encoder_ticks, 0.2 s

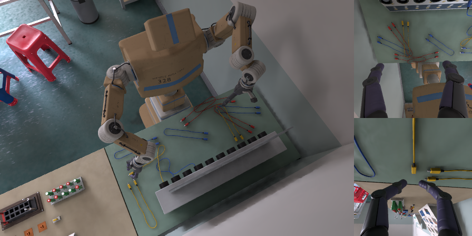R joints 102 30 -131 87 -78 -8 143, 423 -451 855, 3 -50 -86, 100 6 0, 25, tips 0 -21 146, 0 20 147. L joints 159 2 -146 83 -54 73 -111, 394 193 1197, 0 0 -100, 0 -100 0, 126, tips 0 75 146, 0 -74 147. Torso joints 488. Base. Camera 663 -278 2144, -31 16 -94, 45 89 1
3208,2390,553,3034,1156,1960,3674,25,0,-21,146,0,20,147,3861,2074,388,2992,1436,2874,785,126,0,75,146,0,-74,147,488,0,0,2048

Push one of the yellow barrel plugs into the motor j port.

3193,2388,551,3026,1168,1950,3670,25,0,-22,146,0,20,147,3860,2073,387,2992,1436,2874,784,126,0,75,146,0,-74,147,488,0,0,2048
